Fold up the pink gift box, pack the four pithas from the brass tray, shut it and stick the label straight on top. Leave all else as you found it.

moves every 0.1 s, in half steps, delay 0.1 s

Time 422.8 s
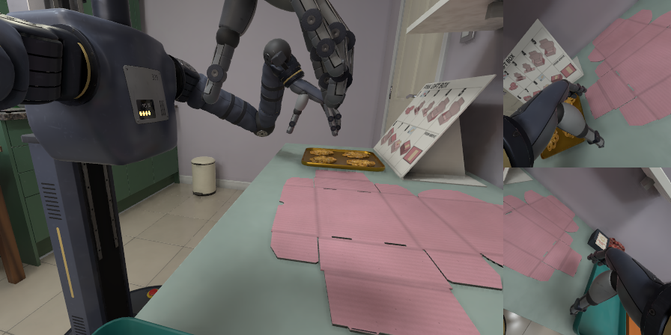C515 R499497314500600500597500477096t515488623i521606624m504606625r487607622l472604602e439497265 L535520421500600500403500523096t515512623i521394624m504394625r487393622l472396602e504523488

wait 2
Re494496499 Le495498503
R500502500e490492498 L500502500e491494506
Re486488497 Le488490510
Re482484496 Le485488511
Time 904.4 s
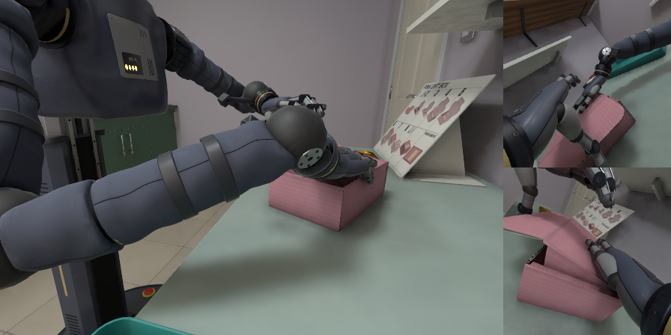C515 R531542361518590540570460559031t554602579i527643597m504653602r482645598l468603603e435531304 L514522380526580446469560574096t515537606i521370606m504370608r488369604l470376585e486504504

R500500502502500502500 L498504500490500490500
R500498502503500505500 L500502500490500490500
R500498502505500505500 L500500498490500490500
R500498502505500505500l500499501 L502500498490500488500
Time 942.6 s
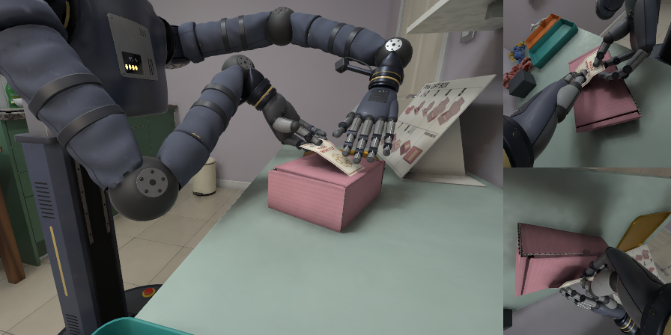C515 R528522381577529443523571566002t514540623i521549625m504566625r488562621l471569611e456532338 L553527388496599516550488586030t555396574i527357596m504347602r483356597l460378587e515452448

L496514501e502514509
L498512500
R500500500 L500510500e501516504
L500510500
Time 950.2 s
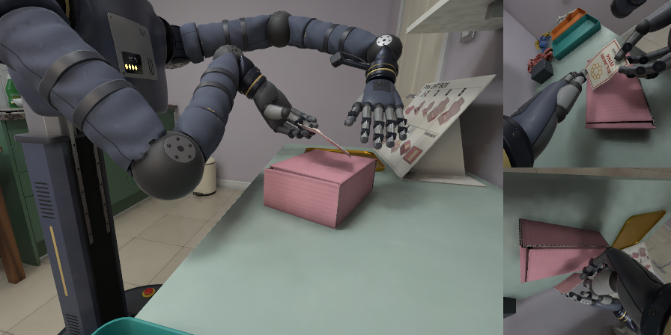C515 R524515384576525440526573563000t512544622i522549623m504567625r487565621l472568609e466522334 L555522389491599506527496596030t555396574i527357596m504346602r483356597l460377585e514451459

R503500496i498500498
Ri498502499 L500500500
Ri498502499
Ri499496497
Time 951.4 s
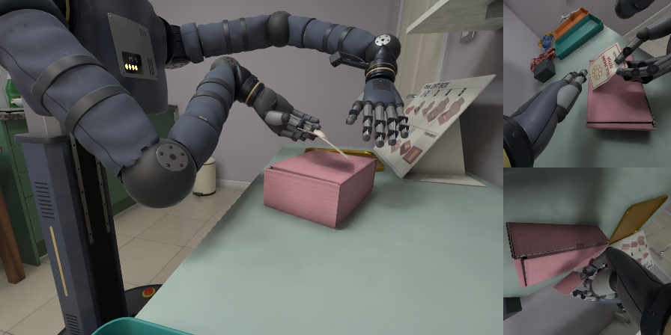C515 R524517384574519436541564566000t511544622i521548623m504567625r487565621l472568609e463525333 L555521389491599505525497597030t555396574i527357596m504346602r483356597l460377585e514450460

R496514499510508484500i498496497
R495512497507506487500
R494508499504504491500
R496504499503504495500
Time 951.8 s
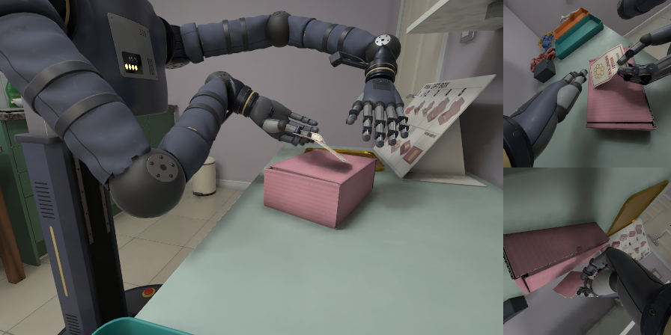C515 R523519383572515432552554567000t510545622i521548622m504567625r487565621l472568609e460527331 L555521389491599505525497597030t555396574i527357596m504346602r483356597l460377585e514450460

R498502500
R498500500500502498500
hold
R500500500
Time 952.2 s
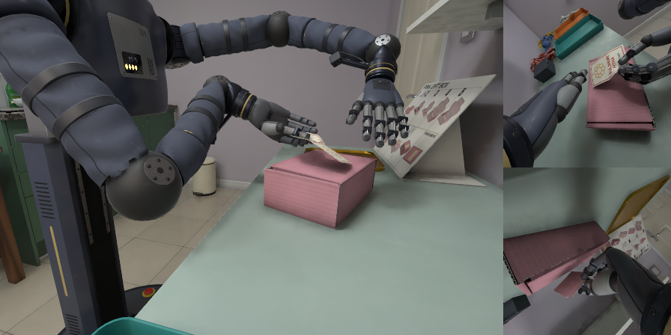C515 R522520383571513431555551566000t510545622i520548622m504567625r487565621l472568609e459528331 L555521389491599505525497597030t555396574i527357596m504346602r483356597l460377585e514450460

hold
R500500500502500498500 L500500500502502500500
R502500500505500495500 L498500502502504500500
R502502500508502491500 L497502504504508501500
R502504500513502488500 L497502504504512501500
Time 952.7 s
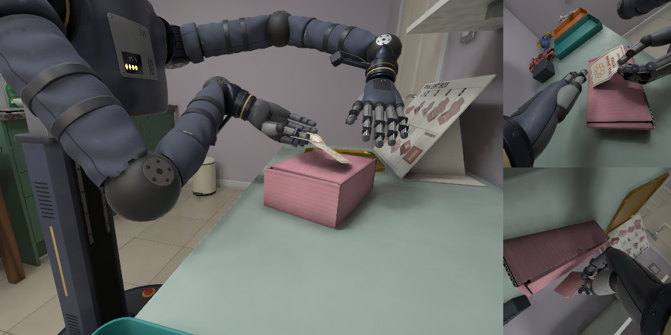C515 R522520383571513431556549567000t510545622i520548622m504567625r487565621l472568609e458528331 L555521389491599506527496596030t555396574i527357596m504346602r483356597l460377585e514450459

R502506498515502485500 L495502503506514499500
R504506499518502483500 L495502505506516499500
R504506501515504485500 L495502505506516501500
R502506500511502488500 L493506507506514501500
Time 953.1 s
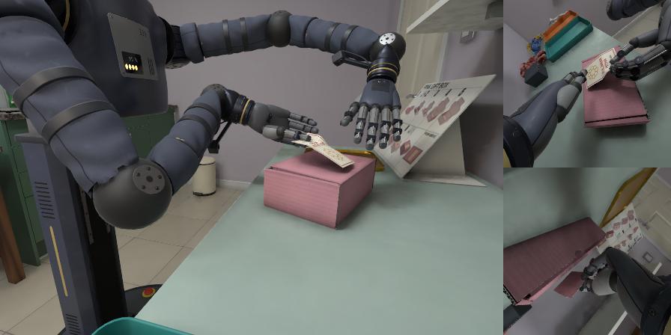C515 R523521383571513431562535571000t510545622i520548622m504567625r487565621l472568609e455530329 L555522390492599511536492593030t555396574i527357596m504346602r483356597l460377585e515451456

R502508500507500493500 L491512506506512499500
R502508500503500496500 L486516507504510499500
R500508498 L486516507504508501500
R500508500500500500500 L488516508502506500500
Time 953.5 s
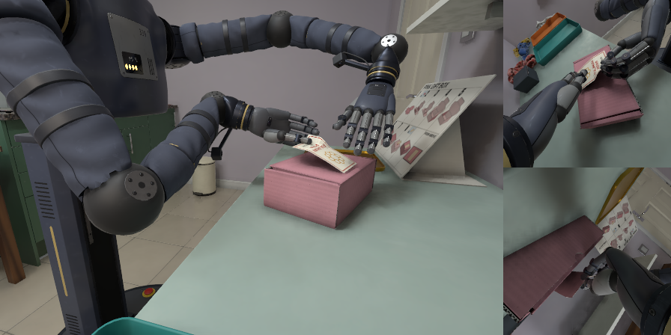C515 R524522383571513431565527571000t510545622i520548622m504567625r487565621l472568609e453532328 L552524392493599516545489589030t555396574i527357596m504346602r483356597l460377585e515452455

R500506500 L489516504502506500500
L491516502
R498502500 L493516503
L495516503
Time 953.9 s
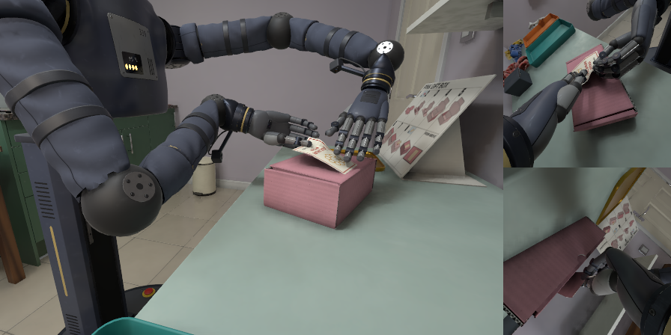C515 R524524383571513431565527571000t510545622i520548622m504567625r487565621l472568609e453532328 L550528393494598518549488586030t555396574i527357596m504346602r483356597l460377585e515453455

R500502500 L498514502
L498512502
L498512500m500501501
L498512502m500501501
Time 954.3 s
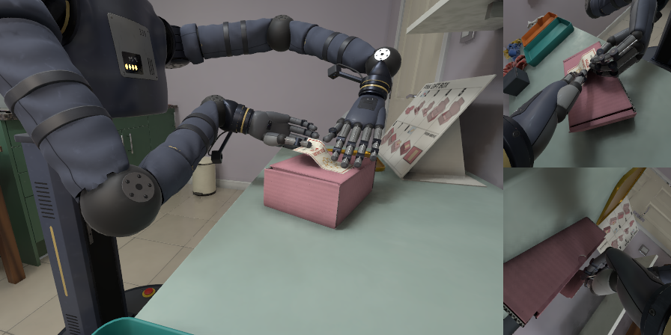C515 R524524383571513431565527572000t510545622i520548622m504567625r487565621l472568609e453532328 L550531393494598517549488587031t555396574i527357596m504346601r483356597l460377585e515454456

L498512502m500501501
L498512500m500503502
L498510500m500504504
Lr500500501
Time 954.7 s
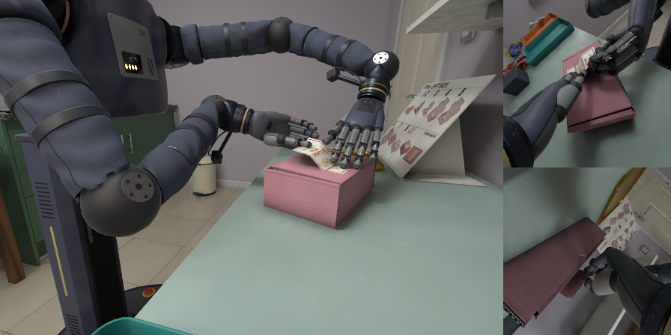C515 R524524383571513431565527571000t510545622i520548622m504567625r487565621l472568609e453532328 L549532393493599516548489587031t555396574i527357596m505344598r483355597l460377585e515455456

Lm499503503
Lm499503504
hold
hold
Rt498484502i500498498 Lm499504505
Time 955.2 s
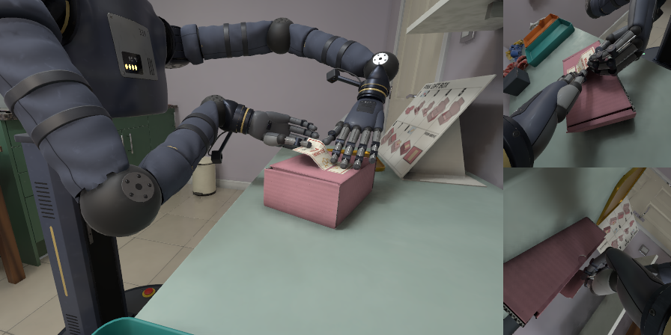C515 R524524383571513431565527571000t510545622i520548622m504567625r487565621l472568609e453532328 L549532393493599515548490587031t555396574i527357596m505344598r483354597l460377585e515455457

Rt497480502i501497498 Lm499505506r499501501
Rt497473503i501497498 Lm499505507
Rt496472500i501497498 Lm499506507r499502501
Rt496478499i500497498 Lm499507509r500501501
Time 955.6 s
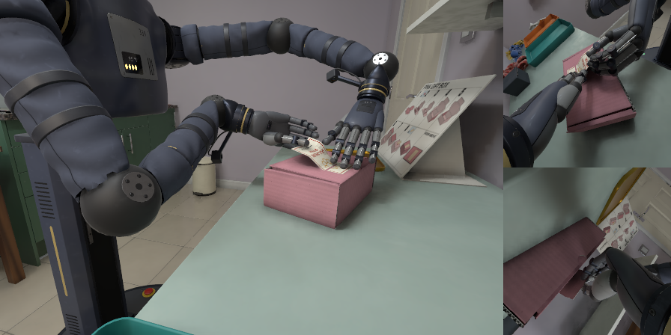C515 R524524383571513431565527572015t507527624i521547621m504567625r487565621l472568609e453532328 L549532393493599515548490587031t555396574i527357596m504344598r482354597l460377585e515455457

Rt497487498i499498499 Lm499508509r500501501
Rt499496499 Lr500501502
Ri499499501 Lm499508509r500501501
Rt500501500i498499501 Lm499508508
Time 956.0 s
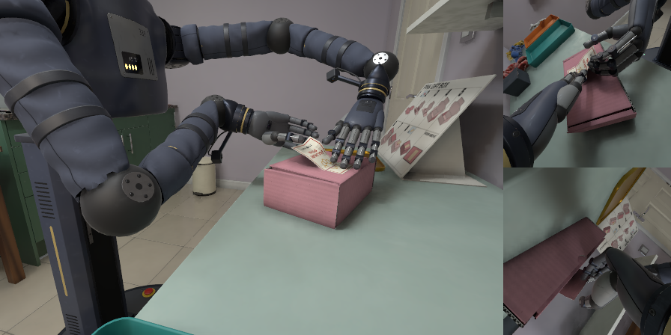C515 R524524383571513431565527572035t504507623i521547620m504567625r487565621l472568609e453532328 L549532393493599515548491587031t555396574i527357596m504345600r482355598l460377585e515455457

Lm499508509
Ri499500500
Lt502500500m499509509
Ri502500499 Lt500499500m499508508
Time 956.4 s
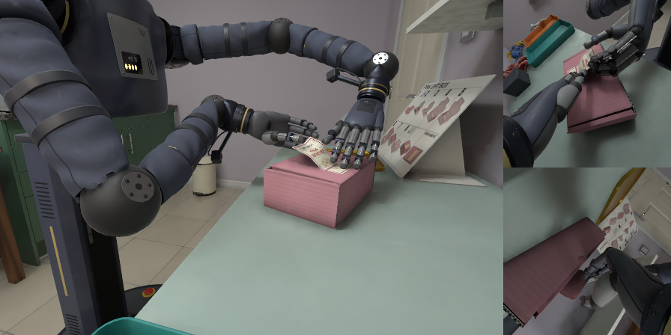C515 R524524383571513431565527571034t504508623i519547622m504567625r487565621l472568609e453532328 L549532393493599515548491587031t555396574i527357596m504345600r482356598l460377585e515456457

R500500500i502502499
R498500502i502503499 Lm499509509r500499500
R497500504i501502499 Lt501501500
R494500507i501500500 Lt500501500m499510510
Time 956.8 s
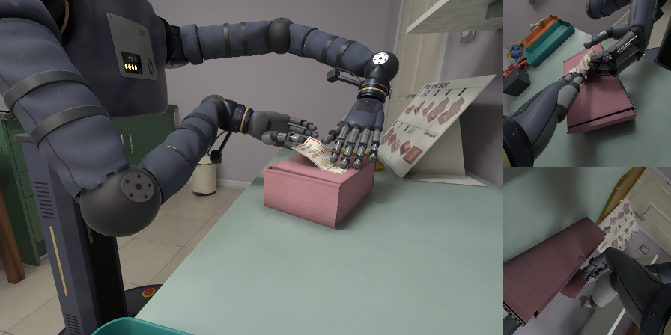C515 R523524383571513431565527571035t504508623i521548621m504567625r487565621l472568609e452532328 L549532393493599515548491587030t556396574i527357596m504345600r482355598l460377585e515456457

R492498509i499497501 Lt500500501
R492498509i498493499e505498505 Lm499510510
R492498509i498493499 Lm499510510
R493500507i498492498 Lm499510511
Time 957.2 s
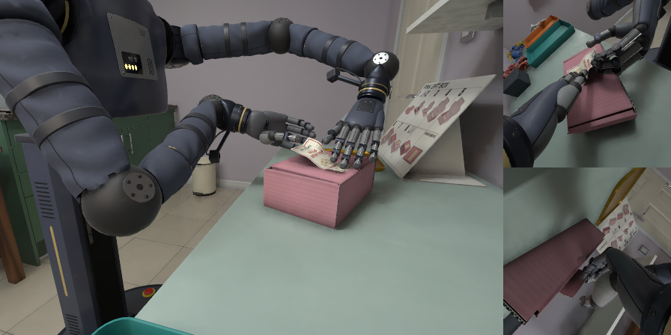C515 R522524384571513431565527571035t504508623i521548622m504568625r487565622l472568609e453532329 L549532393493599514549491587030t556396575i527357596m505346601r482355598l460377585e515456457

R492500509i499494497 Lm497511511
R490500508i499497498 Lm497510511
R493500507i501507501 Lm496510510
R495500505i502507501
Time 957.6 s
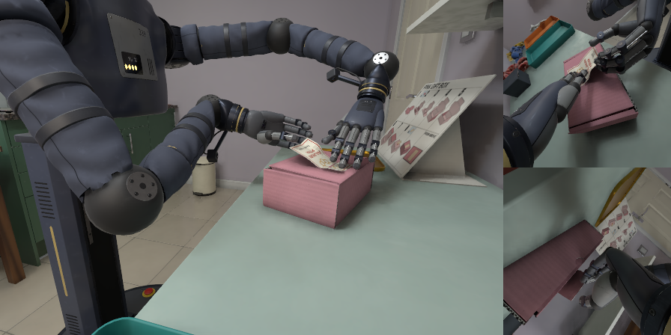C515 R521524385571513431565527571032t504508623i519543620m504568625r487565622l472568609e453532330 L549532393493599514549491587030t555396575i527357596m506347602r482355598l460377585e515456457

Rt501500501i501504501
Rt502500501 Lm496510509
hold
Ri500499500 Lm496509509
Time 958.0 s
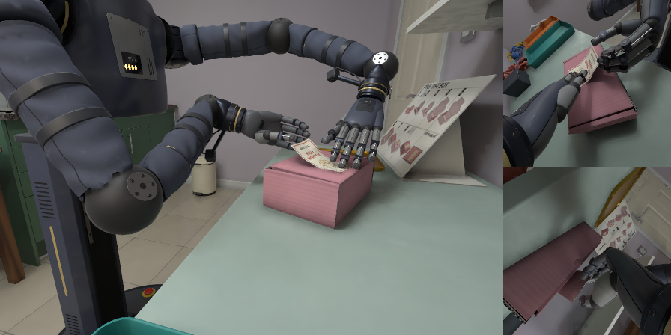C515 R520524386571513431565527572035t504508623i521548621m504567625r487565621l472568609e452533330 L549532393493599514549491587030t555396575i527357596m506347602r482355598l460377585e515456457

Lm496510510
hold
Lm495510510
R504502499
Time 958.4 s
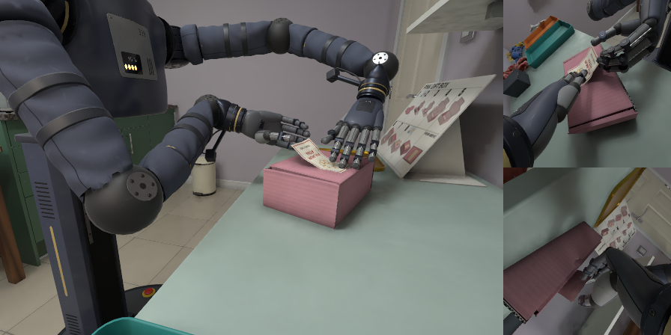C515 R520524386571513431565527572035t506508624i520548622m504567625r487565621l472568609e452533330 L549532393493599514549491587030t555396575i527357596m505347602r482355598l460377585e515456457

hold
Lm495509510
hold
hold
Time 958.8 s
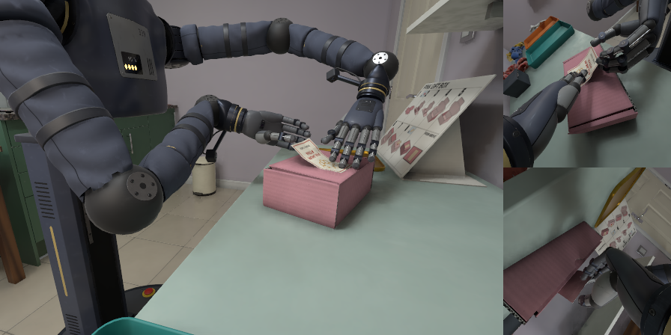C515 R520524386571513431565527571035t506508624i520547621m504567625r487565621l472568609e453533330 L549532393493599514549491587030t555396575i527357596m505347602r482355598l460377585e515456457

R500500500 Lm495511510
R498500502 Lm495512511
R495500505 Lm495511510
R493500507 Lm495509509
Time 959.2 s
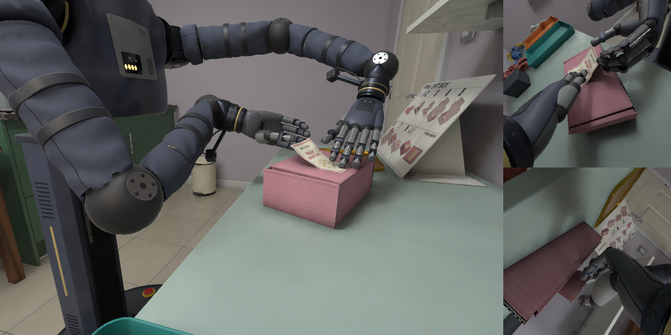C515 R520524386571513431565527571035t506508624i520547621m504567625r487565621l472568609e452533330 L549532393493599514549491587030t555396575i527357596m504347603r482355598l460377585e515456457

R493502507
R493502505 Lm496509508
R493502505
R493502507
